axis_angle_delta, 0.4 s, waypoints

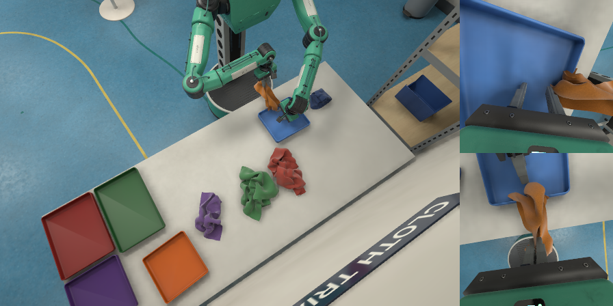R 454 -138 887, 14 0 -99, 0 -100 0, 2. L 625 -132 808, -34 0 -94, -94 0 34, 41. Base. Camera 1061 -718 2015, -31 17 -94, 53 85 -1

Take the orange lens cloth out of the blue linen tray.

right position: -0.2 0.0 0.2; rotation: 0.35 0.11 0.93 0.1; gripper: 0.1
left position: 1.5 0.0 0.2; rotation: 0.05 -1.00 0.03 8.8; gripper: 7.1
base: 0.0 0.0 0.0
